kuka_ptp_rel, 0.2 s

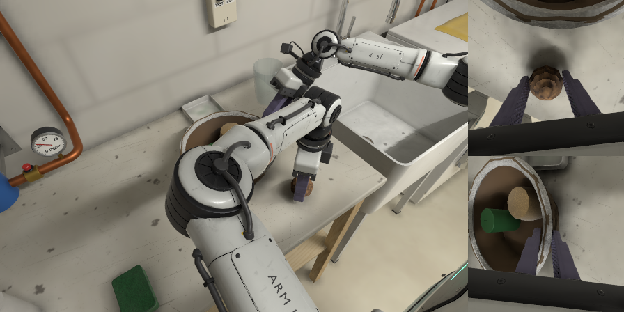R joints 82 25 -78 57 -74 68 -152, 641 -73 78, 14 57 -81, 0 -82 -58, 19. L joints 101 1 -109 80 105 -74 114, 450 -48 33, 0 0 -100, 63 -78 0, 57. Torso joints 371. Camera 189 283 632, 57 -31 -76, -54 -84 -6

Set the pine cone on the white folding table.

R: GRIP(17.3)
L: PTP_REL {A1 -0.21, A2 -0.11, A3 -0.08, A4 -0.22, A5 -0.12, A6 0.09, A7 -0.07}
L: GRIP(53.6)
